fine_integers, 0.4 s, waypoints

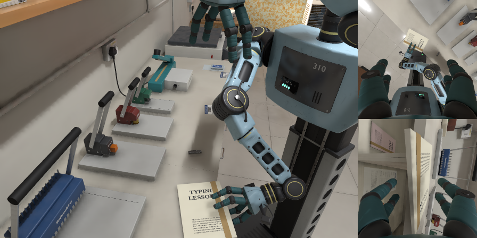R 417 29 7, 83 -41 -37, 33 -16 93, 79, tips 19 -48 131, 19 48 131, -19 47 132, -19 -47 131. L 445 -18 513, 0 0 -100, 0 -100 0, 112, tips 19 66 131, 19 -66 131, -19 -66 131, -19 66 131. Camera 804 395 690, -45 -70 -56, -84 54 0
41697,2938,687,17186,10681,7185,7932,1851,-4773,13133,1857,4779,13149,-1857,4722,13153,-1857,-4730,13140,44488,-1802,51323,31414,-4,-23,11170,1856,6610,13104,1857,-6608,13104,-1857,-6607,13105,-1857,6613,13101

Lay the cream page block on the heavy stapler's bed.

41705,2932,683,17186,10688,7174,4716,1851,-2869,13139,1857,3062,13155,-1857,3006,13160,-1857,-2959,13147,44487,-1792,51327,31413,-7,-6,11170,1856,6610,13105,1857,-6608,13104,-1857,-6607,13105,-1857,6614,13102
